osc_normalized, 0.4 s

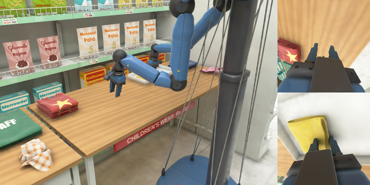R 635 -247 827, 4 18 -98, -5 -98 -18, 40. L 389 371 943, 26 -1 -97, -96 5 -26, 40. Base. Camera -519 1152 1454, 62 -67 -40, -74 -68 -1

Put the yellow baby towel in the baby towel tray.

[0.000, -0.039, -0.003, -0.059, 0.000, 0.000, -0.10, 0.000, 0.000, 0.000, 0.000, 0.000, 0.000, 0.15, 0.000, 0.000, 0.000]
